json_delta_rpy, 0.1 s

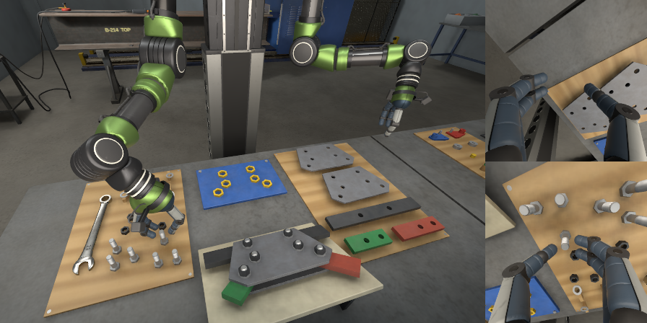R 523 -341 44, 0 0 -100, -25 -97 0, 26, tips 0 -22 145, 12 21 147, -12 21 147. L 354 450 132, 0 0 -100, 82 -57 0, 55, tips 0 37 146, 12 -36 146, -12 -36 146. Base. Camera 890 -260 537, -74 24 -63, 28 96 4

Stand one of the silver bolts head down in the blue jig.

{"right": {"grip": 0.14}}
